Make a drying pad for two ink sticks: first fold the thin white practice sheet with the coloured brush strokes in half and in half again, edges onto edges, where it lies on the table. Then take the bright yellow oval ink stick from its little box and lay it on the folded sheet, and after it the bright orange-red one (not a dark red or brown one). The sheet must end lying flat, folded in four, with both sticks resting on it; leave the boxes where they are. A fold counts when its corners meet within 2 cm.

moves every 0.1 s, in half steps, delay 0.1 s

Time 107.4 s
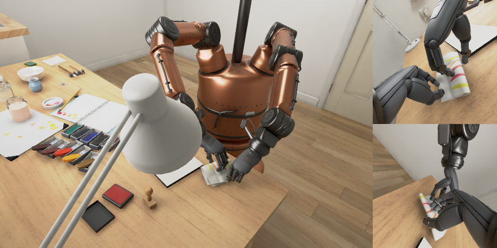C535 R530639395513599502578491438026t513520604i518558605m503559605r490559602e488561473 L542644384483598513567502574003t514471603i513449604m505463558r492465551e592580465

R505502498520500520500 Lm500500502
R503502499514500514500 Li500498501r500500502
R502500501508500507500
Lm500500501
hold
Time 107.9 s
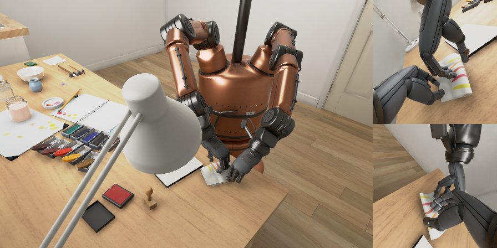C535 R531640395499599516577511437026t513520604i518558605m503559605r490559602e497560469 L542644384483598512567502574003t514472603i514448605m505463560r492466554e592580465

hold
R500504500495498496500
R500510500491498495500
R497514501494500493500 Lm500500501
R497512501494500493500
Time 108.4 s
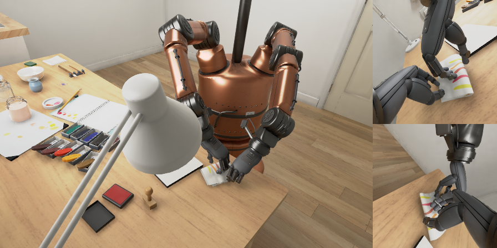C535 R531641395502599512578506438026t513520604i518558605m503559605r490559602e494561470 L542644384483598512567502574004t514472603i514448605m505464561r492466554e592580465

R499512502496500494500 L502496501
R499510502497500497500 L500490500r500500501
R500506500499500497500 L500480500t499503501i499499500
R500504500 L499472502
Ri500501500 L501468503500500504500
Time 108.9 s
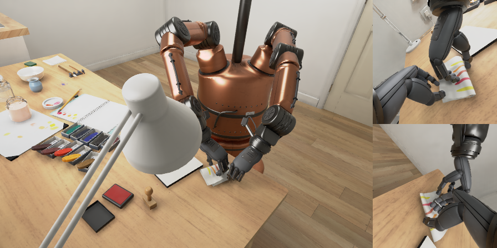C535 R531643395506599510578501438026t513520604i518558605m504558605r490559602e492563470 L542640384483598513567502574008t513476604i513447605m506464562r492466555e592576465

Rm500501501 L500474504501500509500
L500484506503500508500t500511500i500489500m500500501r500500501
Ri500501501 L499494508504500506500t500516501i499482501
L498498506502500505500t500516501
Rm499501501 L499500502501500503500t500513500i500489500
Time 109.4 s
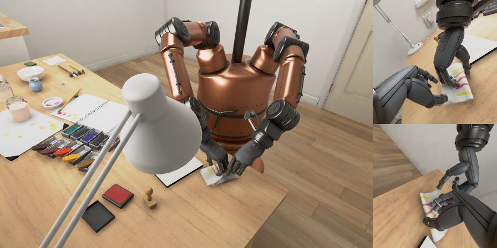C535 R531643395506599510578501438026t513520604i518559606m504558605r490559602e492563470 L541636386477596515567505574030t513490605i512431606m506464562r492466556e595572465

Li501493499
Ri500500499
Rm500502501 Lt500495500i500505500
R500504500 L506498502t500489500i500513500
R500506500 L511498506
